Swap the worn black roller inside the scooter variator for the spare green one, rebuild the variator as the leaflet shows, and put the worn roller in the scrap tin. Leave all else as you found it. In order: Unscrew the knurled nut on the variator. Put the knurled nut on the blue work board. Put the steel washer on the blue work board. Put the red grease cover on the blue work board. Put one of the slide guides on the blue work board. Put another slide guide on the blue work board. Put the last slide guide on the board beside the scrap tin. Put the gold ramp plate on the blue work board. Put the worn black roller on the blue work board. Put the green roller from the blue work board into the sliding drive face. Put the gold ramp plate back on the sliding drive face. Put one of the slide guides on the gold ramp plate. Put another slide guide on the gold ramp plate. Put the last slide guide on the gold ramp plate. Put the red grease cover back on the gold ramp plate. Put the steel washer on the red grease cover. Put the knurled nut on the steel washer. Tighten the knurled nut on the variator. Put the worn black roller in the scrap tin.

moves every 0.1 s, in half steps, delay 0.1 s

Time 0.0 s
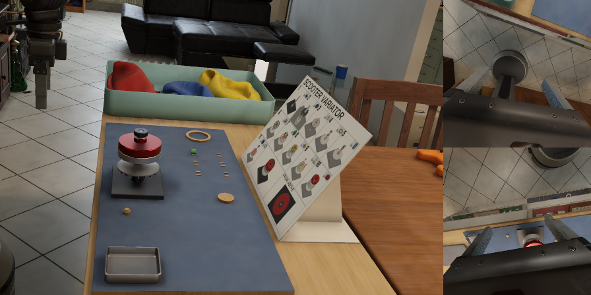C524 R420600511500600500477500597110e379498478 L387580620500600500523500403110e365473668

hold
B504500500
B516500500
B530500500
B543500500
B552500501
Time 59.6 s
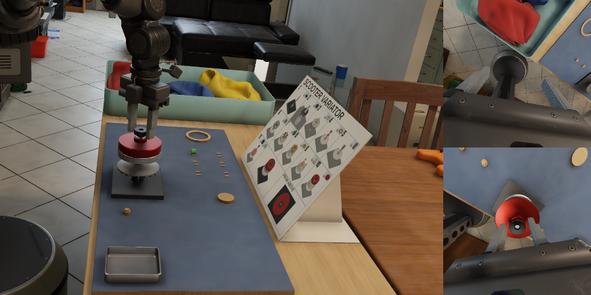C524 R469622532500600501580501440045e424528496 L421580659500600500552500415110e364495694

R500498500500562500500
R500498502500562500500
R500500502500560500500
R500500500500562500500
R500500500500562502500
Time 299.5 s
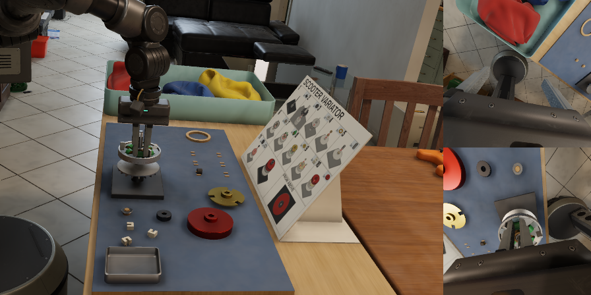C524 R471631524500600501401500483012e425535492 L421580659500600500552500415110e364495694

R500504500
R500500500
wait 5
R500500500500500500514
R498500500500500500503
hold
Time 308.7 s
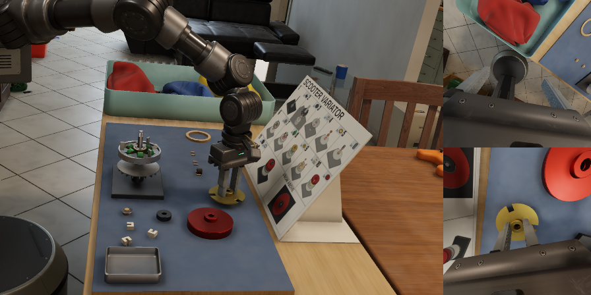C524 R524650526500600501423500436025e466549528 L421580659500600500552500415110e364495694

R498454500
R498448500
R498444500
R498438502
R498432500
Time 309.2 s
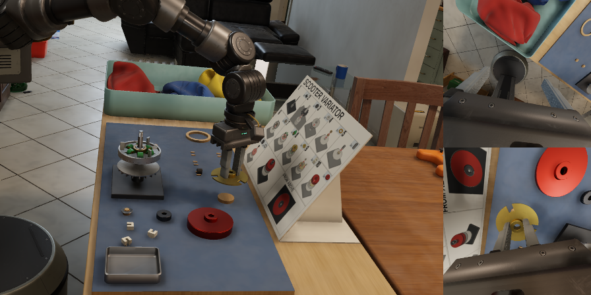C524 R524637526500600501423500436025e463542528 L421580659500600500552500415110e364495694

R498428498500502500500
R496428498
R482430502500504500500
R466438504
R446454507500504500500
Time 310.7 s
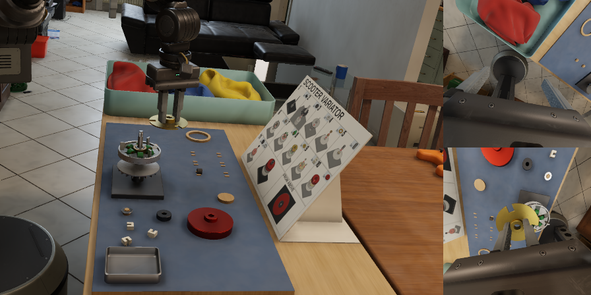C524 R483611530500600500417501444025e430520506 L421580659500600500552500415110e365495694

R442494507500502500500
R450502505
R460510503
R478520504
R492524504
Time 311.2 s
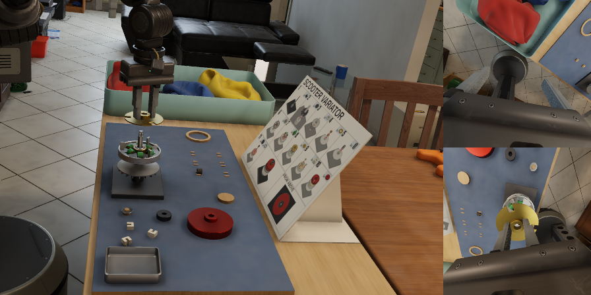C524 R470611531501600500416501445025e420521499 L421580659500600500552500415110e365495694

R500522502
R500514502
R498506500
R498504500
hold
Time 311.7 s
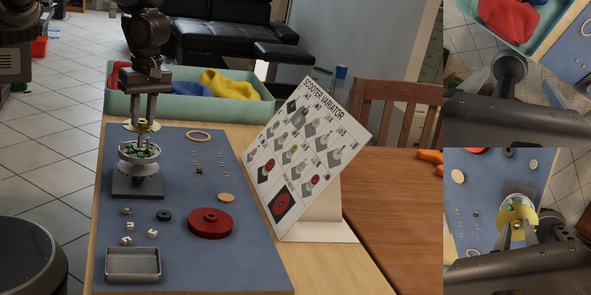C524 R469616532500600500416501445025e422524498 L421580659500600500552500415110e364495694

R500502500
hold
hold
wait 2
R500502500
R498506500
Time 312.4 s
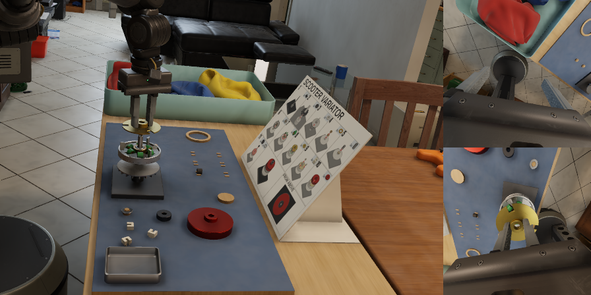C524 R469616532500600500416501445025e422524498 L421580659500600500552500415110e364495694

R498506500
R498506500
R500506500
R500506502
R500506500
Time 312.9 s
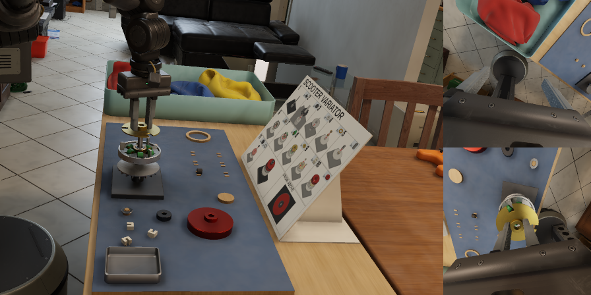C524 R469618531500600501416501445025e422525497 L421580659500600500552500415110e364495694

R500506500
R500506500
R498508500
R498508500
R500508500
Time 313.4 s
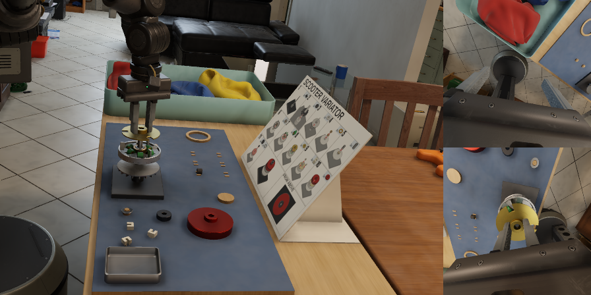C524 R469620531500600500416501445025e423526497 L421580659500600500552500415110e364495694

R500508500
R500506500
R500504502
R500502502
R498502500
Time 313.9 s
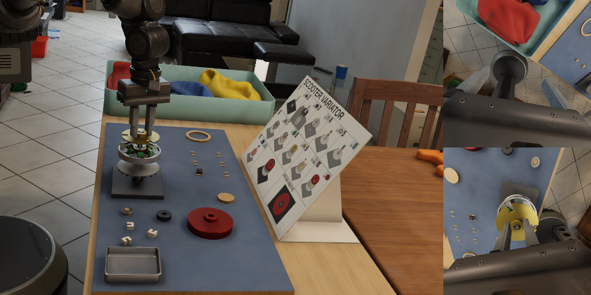C524 R469623531500600500416501445025e424528496 L421580659500600500552500415110e364495694

R498504500
R500506500
R500506500
R500506500
R498508500
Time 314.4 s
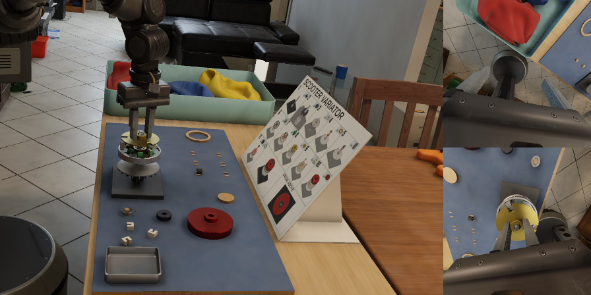C524 R469624531500600500416501445025e425529496 L421580659500600500552500415110e364495694

R498508500
R498508500
R498508502
R498508502
R498506500
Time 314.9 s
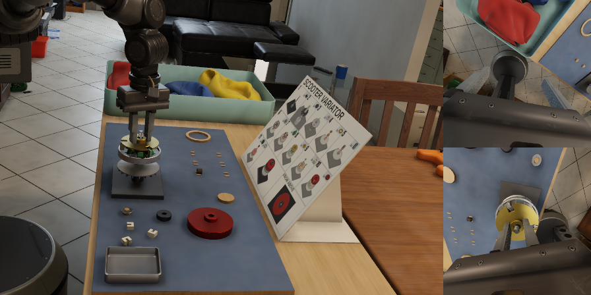C524 R469626532501600500416501445025e426530496 L421580659500600500552500415110e364495694

R498504500
R498504500
R500504500
R500504500
hold
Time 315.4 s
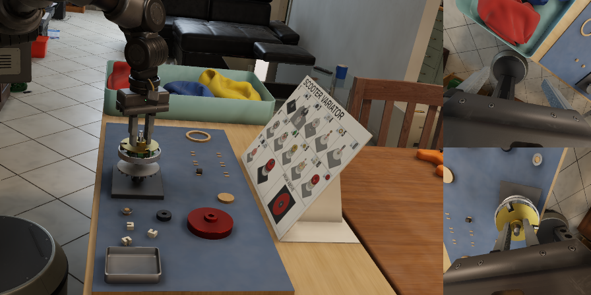C524 R469628532500600500416501445025e426532495 L421580659500600500552500415110e364495694

R500502502
R500502502
R500502500
R500502500
R500504500
hold
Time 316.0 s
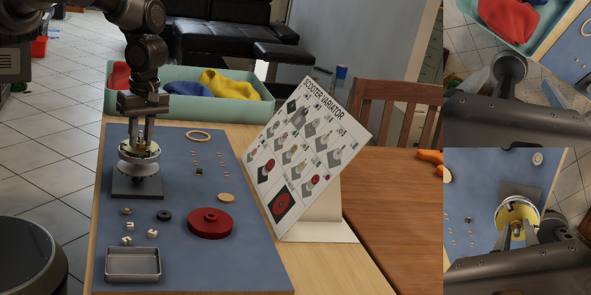C524 R469629532500600500416501445025e427532495 L421580659500600500552500415110e364495694

R500500500
hold
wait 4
R500500500500500500514
R500500500500500500512
hold
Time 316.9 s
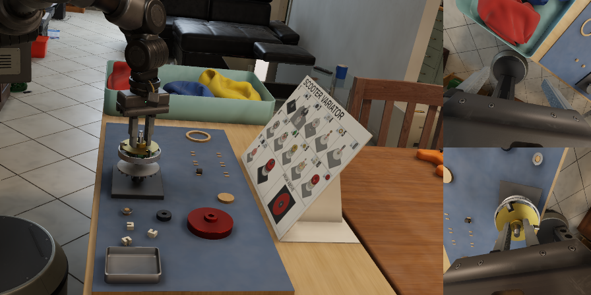C524 R469629532500600500416500445025e427532495 L421580659500600500552500415110e364495694

hold
hold
hold
R500486500
R500474502
R498464502
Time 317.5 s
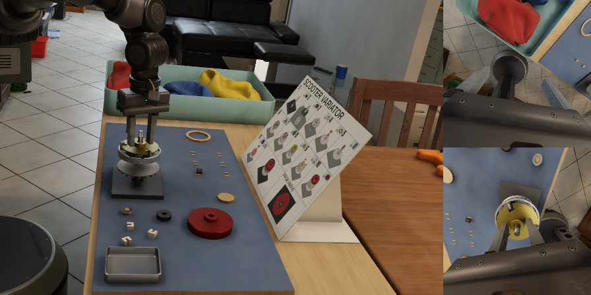C524 R469627532500600501416501445037e426531495 L421580659500600500552500415110e364495694

R498460500
R500456492
R502456480
R504468462
R505480446
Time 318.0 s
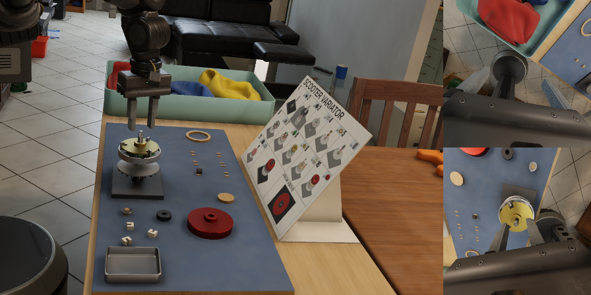C524 R470616529500600500416501445037e421525497 L421580659500600500552500415110e364495694

R505494436
R505502432500498500500
R505506430498496500500
R505506430498496500503
R505506428
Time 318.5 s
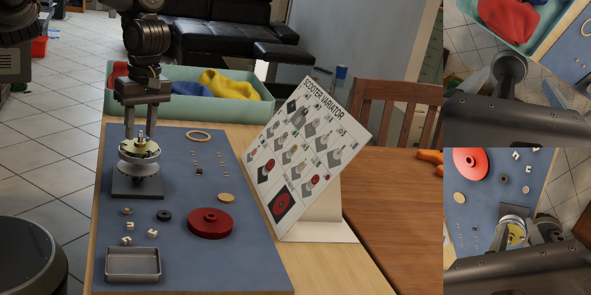C524 R471616511500600501417500444037e415524494 L421580659500600500552500415110e364495694

R505504428500498500496
R503504426500496500496
R505504424
R505504424498498500500
R505504424498496500496
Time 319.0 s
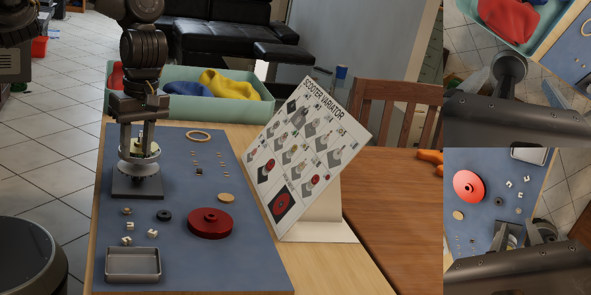C524 R472617491500600501419501442036e412526492 L421580659500600500552500415110e364495694

R505506424
R503510424498498500500
R503522434498498500496
R503538448500496498500
R502554470
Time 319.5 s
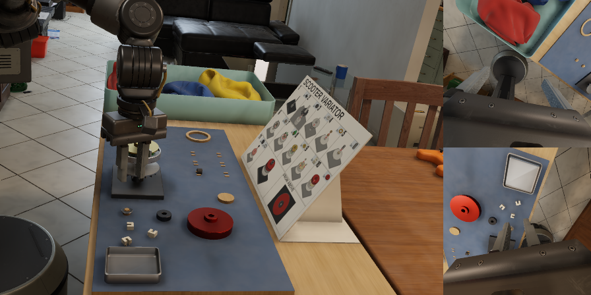C524 R473621472500600501421500439028e416529492 L421580659500600500552500415110e364495694

R502562488498498500500
R502564500498498500500
R500560502
R500556502500498500500
R500552502
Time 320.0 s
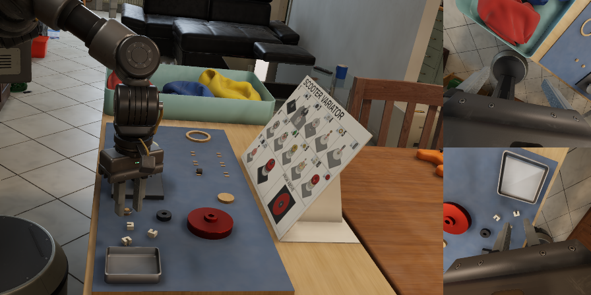C524 R473637469500600501422500438028e419539488 L421580659500600500552500415110e364495694

R500548502
R500544502
R500536502
R500530500
R500524500
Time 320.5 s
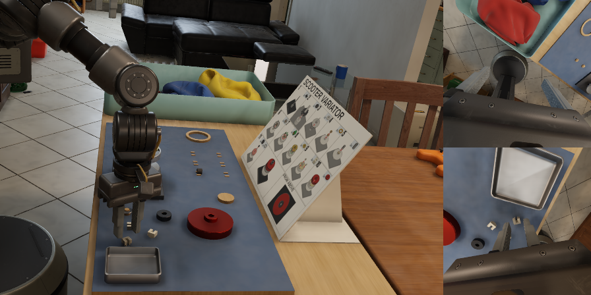C524 R473649469500600501422500437028e422546486 L421580659500600500552500415110e364495694

R500518500
R500510500
R500506502
R500504502
R500504500
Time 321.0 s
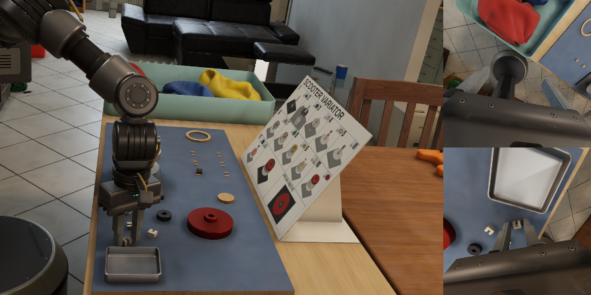C524 R473653469500600501422500437028e423549486 L421580659500600500552500415110e364495694

hold
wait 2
R498498502500500500497
hold
R500500500
R500500500500500500497
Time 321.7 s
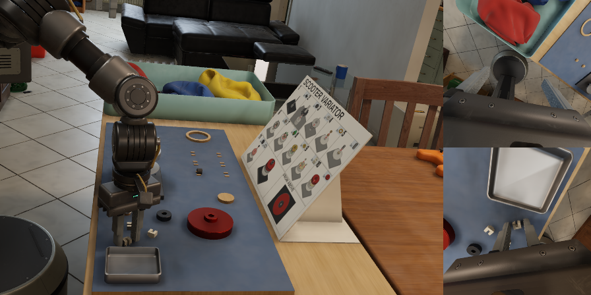C524 R473654469500600501422500437025e423549486 L421580659500600500552500415110e364495694

hold
R500500500500500500497
hold
R500500500500500500497
hold
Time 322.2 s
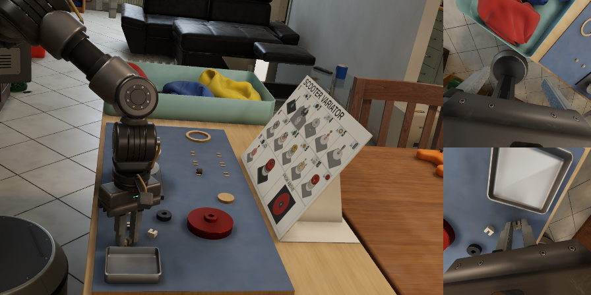C524 R473654469500600501422500437019e423549486 L421580659500600500552500415110e364495694

R498498500500500500497
hold
hold
R500500502
hold
hold
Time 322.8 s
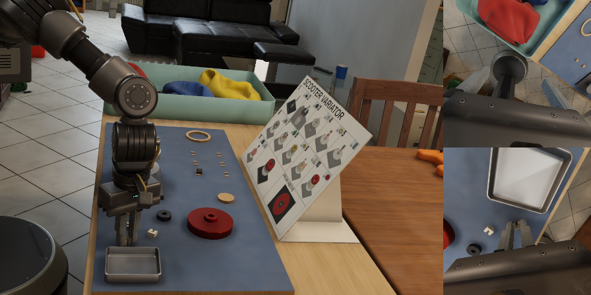C524 R473654469500600501422500437015e423549486 L421580659500600500552500415110e364495694

hold
R500486500
R500472500
R500462500
R498456500
R500452500
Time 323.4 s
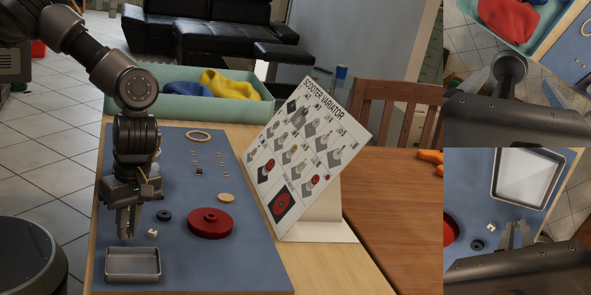C524 R473649469500600501422500437015e422546486 L421580659500600500552500415110e364495694

R500448500
R500444502500498500500
R498440500
R498436506
R500436512
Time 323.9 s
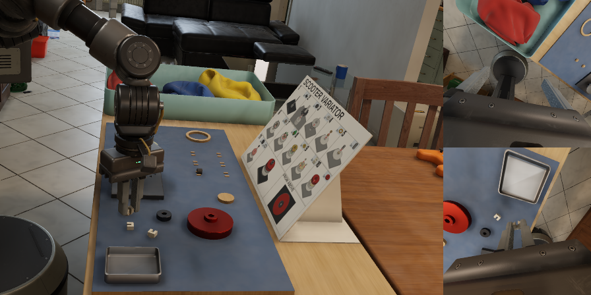C524 R473634469500600500423500437015e419537488 L421580659500600500552500415110e364495694

R500446530
R501456550
R503474564
R503486570500500500500
R501494574
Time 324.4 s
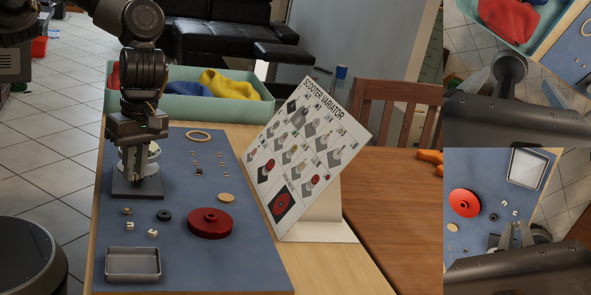C524 R474621479500600500423500437015e416529492 L421580659500600500552500415110e364495694

R499496572
R501494572
R503494572
R503494572
R501494568
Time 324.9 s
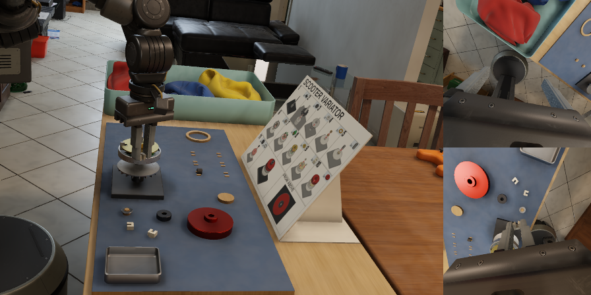C524 R474620499500600500423500436015e416527493 L421580659500600500552500415110e364495694

R501494564
R503494562
R501494560502498500500
R501496558
R501504550
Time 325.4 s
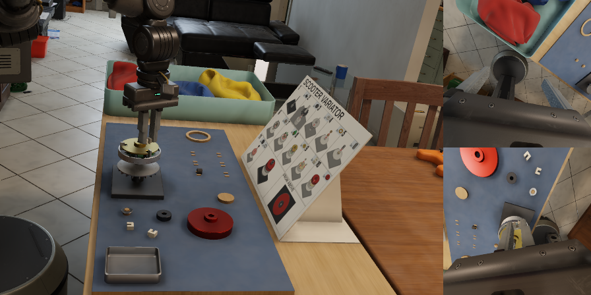C524 R475618516500600500423500436015e420527495 L421580659500600500552500415110e364495694

R498512538
R498520524
R500526510
R500522502
R500514500
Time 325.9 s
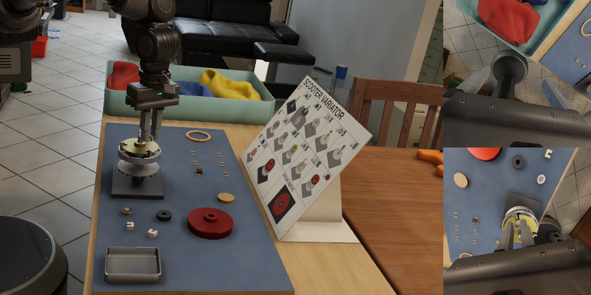C524 R475622525500600501423500436015e425529496 L421580659500600500552500415110e364495694

R500508500
R500504500
R500504500
hold
hold
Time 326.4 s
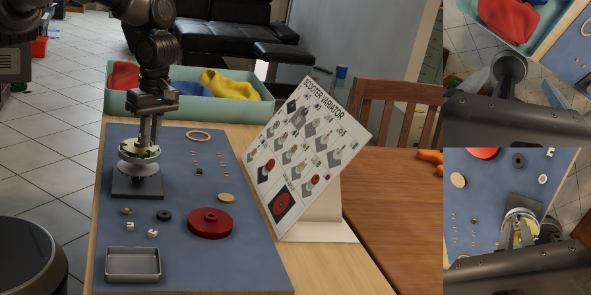C524 R475625525500600501423501436015e426531495 L421580659500600500552500415110e364495694

R500500500
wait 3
R500500498
R500502498
R500504498
hold
hold
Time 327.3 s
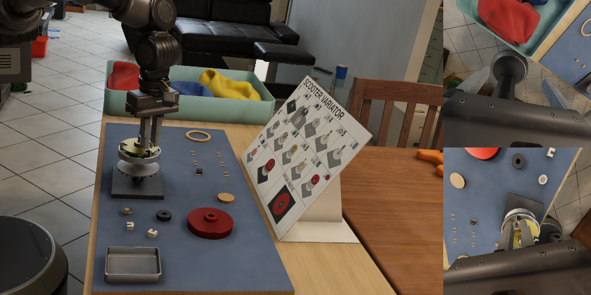C524 R475626524500600501423501436015e426531495 L421580659500600500552500415110e364495694

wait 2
R500500500
R500502500
R500504502
R500504502
hold
R500502500
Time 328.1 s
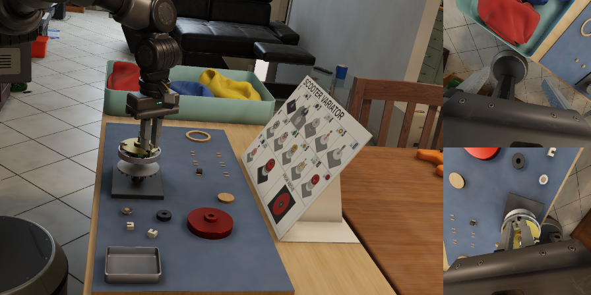C524 R476626524500600501423501436015e426532495 L421580659500600500552500415110e364495694

R500504500
R500504500
hold
R500502500
R500504500
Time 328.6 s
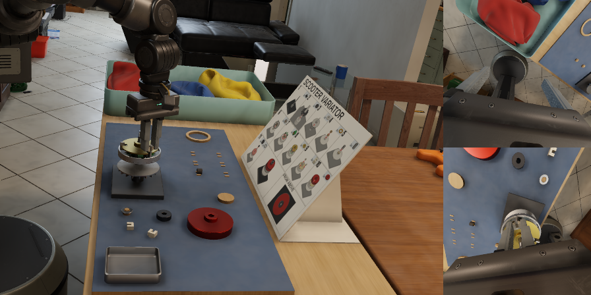C524 R476627524500600501423501436015e427532495 L421580659500600500552500415110e364495694

R500504500
R500504500
hold
R500502500
R500502500
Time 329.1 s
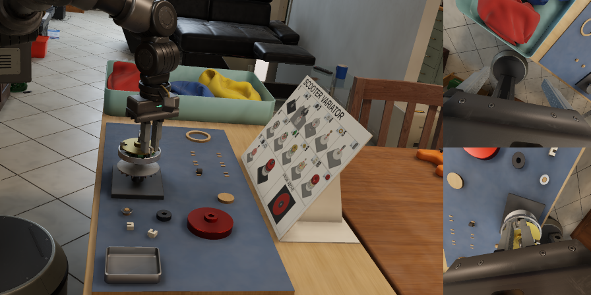C524 R476628524500600501423501436015e427533495 L421580659500600500552500415110e364495694

R498504500
hold
R500500500
hold
hold
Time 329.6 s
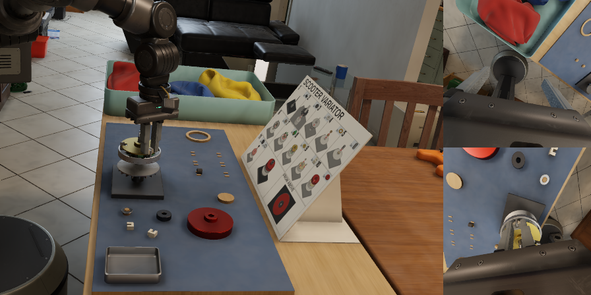C524 R476629524500600501423501436015e427534495 L421580659500600500552500415110e364495694

hold
R500500500498500500511
hold
hold
hold
hold
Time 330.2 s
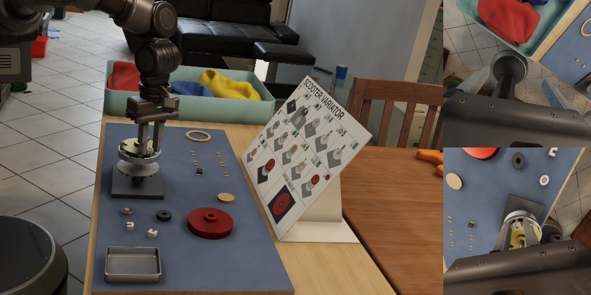C524 R476629524500600500423500436026e428533495 L421580659500600500552500415110e364495694

hold
R500498500
R500494500
R500490500
R498484500
R498484502
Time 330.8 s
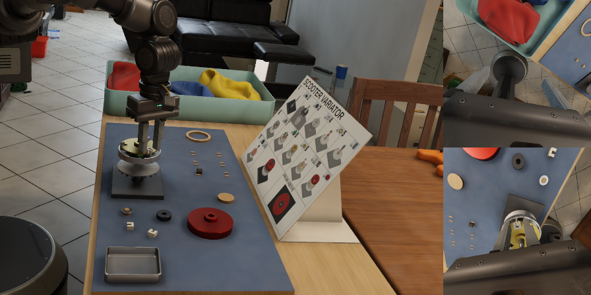C524 R476627524500600500423500436026e427533495 L421580659500600500552500415110e364495694

hold
R500498500
hold
hold
hold
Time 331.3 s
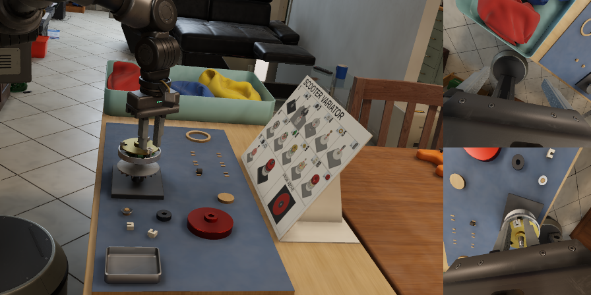C524 R476626524500600500423500436026e426531495 L421580659500600500552500415110e364495694

R500492502
R500484500
R498478500500498500500
R498476500500494500500
R500474498500482500500
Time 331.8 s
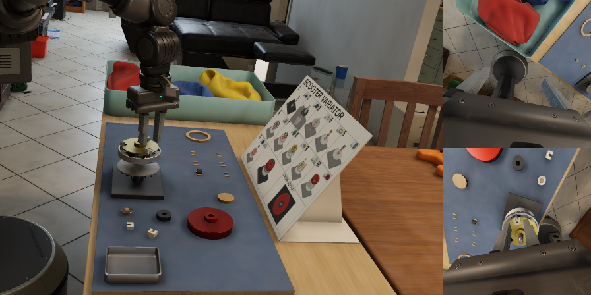C524 R475622524500600500424500435026e425530496 L421580659500600500552500415110e364495694

R502474496500472500500
R504476486500466500500
R506482478500464500500
R506492470500464500500
R508500466500466500500
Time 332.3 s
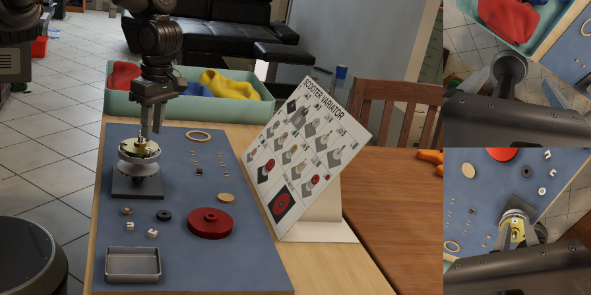C524 R476617521500600500445500416026e423525497 L421580659500600500552500415110e364495694

R510506462500466500500
R511508460500464500500
R509506460500464500500
R509504460500466500500
R509504458500466500500
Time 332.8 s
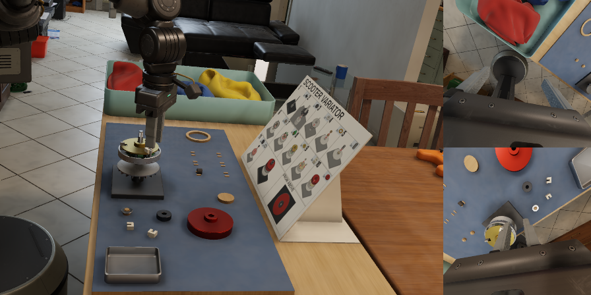C524 R479618510500600501475501403026e422525497 L421580659500600500552500415110e364495694

R507506454500464500500
R507506454500464498500
R507506454498464498500
R509506456498466500500
R509510456500466500500
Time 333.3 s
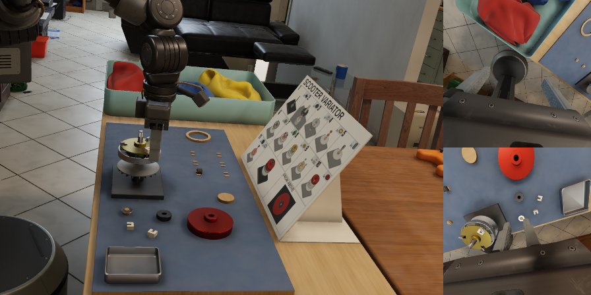C524 R481620498500600500509500400026e422525497 L421580659500600500552500415110e364495694

R510518462500464500500
R508526464500464500500
R508534472500466500500
R508538478500466498500
R504540482498464498500
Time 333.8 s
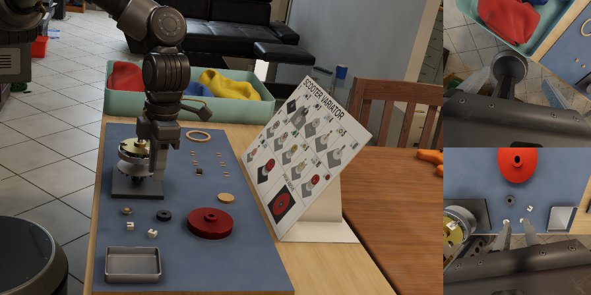C524 R483627488499600501540501409026e426528498 L421580659500600500552500415110e364495694

R504540486498464498500
R504538486500466500500
R504536486500466500500
R502534486500466500500
R502532486500466500500
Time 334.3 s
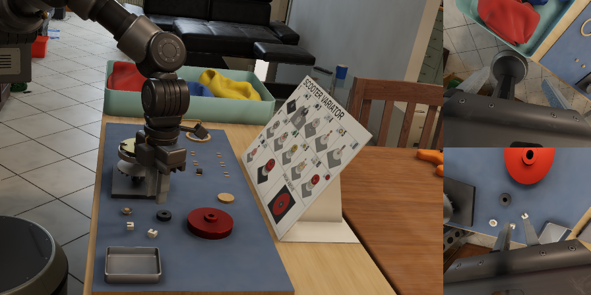C524 R484637484500600500568501427026e430533497 L421580659500600500552500415110e364495694

R502532488500464498500
R502532490500464498500
R502530490500466500500
R502526488500466500500
R500524490500472500500
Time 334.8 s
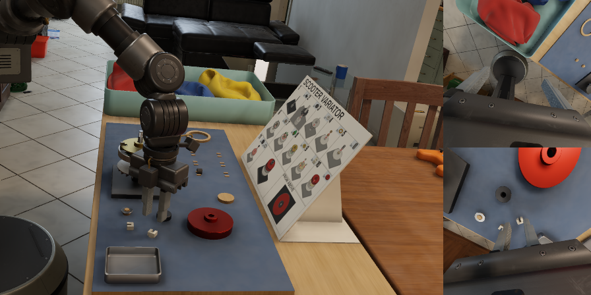C524 R485646481500600501588501453026e434538497 L421580659500600500552500415110e364495694

R500522492500480500500
R500520494
R500516494
R500516496
R500514498
